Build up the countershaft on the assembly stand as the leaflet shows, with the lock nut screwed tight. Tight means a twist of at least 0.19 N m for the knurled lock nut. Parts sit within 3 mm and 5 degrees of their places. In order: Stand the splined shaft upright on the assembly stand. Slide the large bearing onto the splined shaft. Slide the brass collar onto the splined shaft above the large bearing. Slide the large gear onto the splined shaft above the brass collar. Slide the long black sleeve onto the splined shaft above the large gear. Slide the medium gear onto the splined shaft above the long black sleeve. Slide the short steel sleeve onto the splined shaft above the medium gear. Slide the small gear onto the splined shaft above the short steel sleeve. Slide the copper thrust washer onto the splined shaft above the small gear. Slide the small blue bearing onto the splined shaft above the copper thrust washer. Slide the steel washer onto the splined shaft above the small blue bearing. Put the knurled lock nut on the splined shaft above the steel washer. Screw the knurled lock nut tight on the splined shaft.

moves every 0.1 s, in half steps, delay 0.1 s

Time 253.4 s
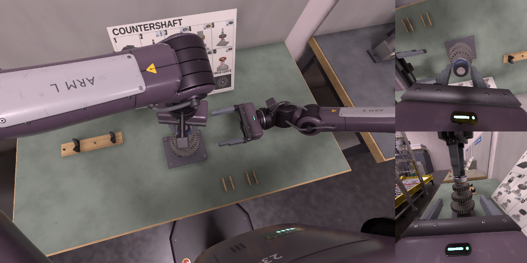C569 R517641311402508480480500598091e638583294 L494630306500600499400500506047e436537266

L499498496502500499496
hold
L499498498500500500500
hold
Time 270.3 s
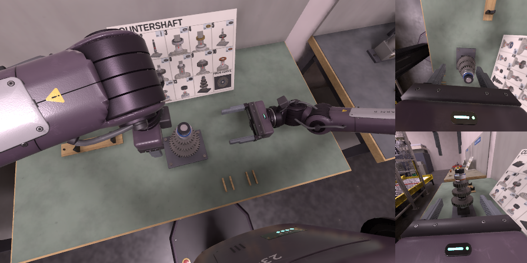C569 R526641313402508480480500598091e642581290 L475614292501600500480500598078e422527241

R515498502 L449490461e478494444
R513498502 L459492466
R511498501 L470494475
L483498486
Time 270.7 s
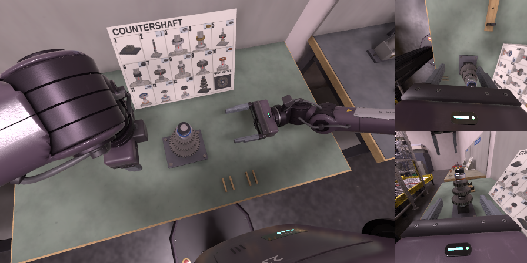C569 R529641314402508480480500598091e643580289 L465612285501600501480500598078e417528230

L494500495499500502505
hold
R501498498
hold
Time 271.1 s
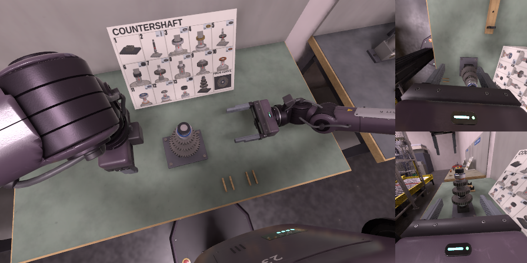C569 R530641314402508480480500598091e643580288 L465612285500600500480500598083e417528230

L501498496502500499497
hold
hold
hold
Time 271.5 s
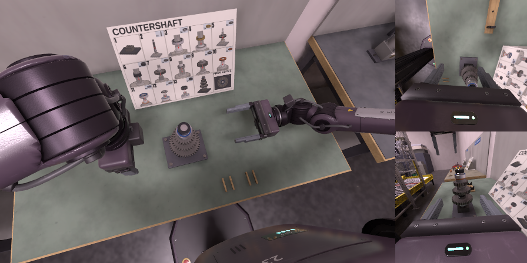C569 R530641314402508480480500598091e643580288 L465612285500600501480499598080e416528229

hold
hold
R497500497 L499500498
hold
hold
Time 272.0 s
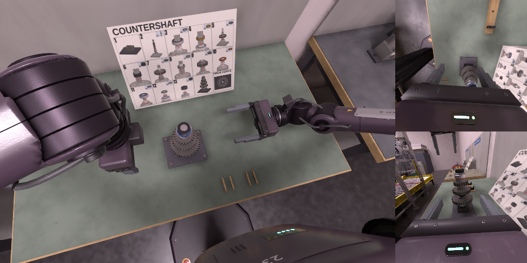C569 R529641314402508480480500598091e643580289 L465612285500600501480499598080e416528229

R499498498 L499498498
hold
hold
hold
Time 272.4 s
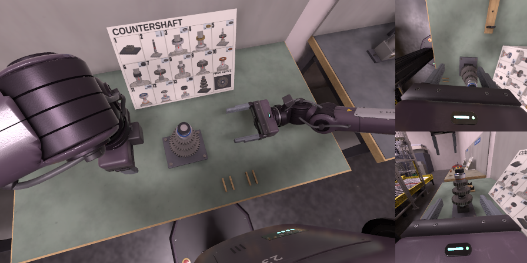C569 R529641314402508480480500598091e643580289 L465612285500600501480499598080e416528229

L499500498
hold
hold
hold
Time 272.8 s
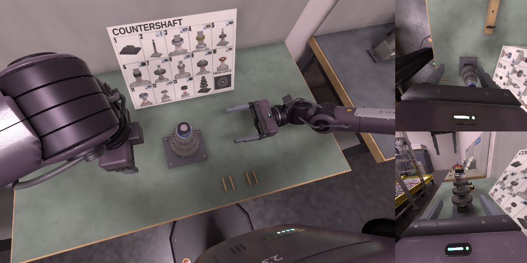C569 R529641314402508480480500598091e643580289 L465612285500600501480499598080e416528229

done
